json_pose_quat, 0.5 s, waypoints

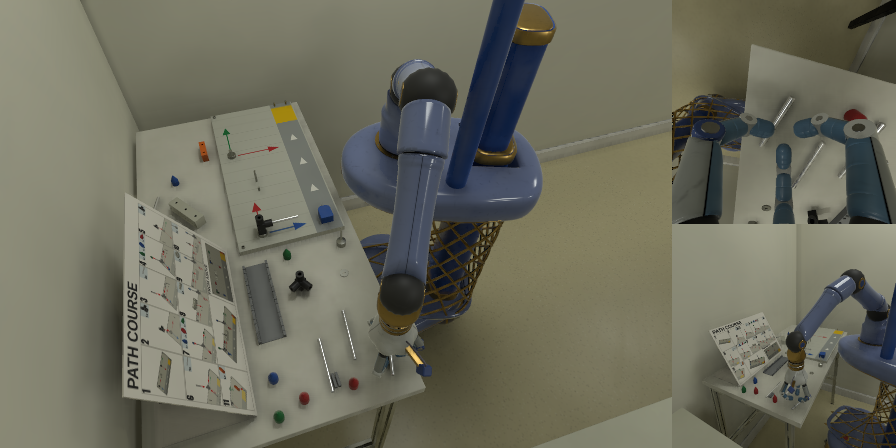R 111 562 28, 0 0 -100, 100 8 0, 24, tips 0 -20 133, 18 10 133, -18 10 133. Base. Camera 193 917 868, 4 -64 -77, -100 -5 -1
{"arm": {"position": [0.111, 0.562, 0.028], "rotation": [0.002, 0.677, 0.736, -0.001], "gripper": 0.024, "thumb": [0.000, -0.020, 0.133], "index": [0.018, 0.010, 0.133], "middle": [-0.018, 0.010, 0.133]}, "base": [0.000, 0.000, 0.000]}

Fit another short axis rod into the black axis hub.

{"arm": {"position": [0.107, 0.561, -0.004], "rotation": [0.002, 0.685, 0.729, -0.001], "gripper": 0.025, "thumb": [0.000, -0.021, 0.133], "index": [0.017, 0.010, 0.133], "middle": [-0.017, 0.010, 0.133]}}
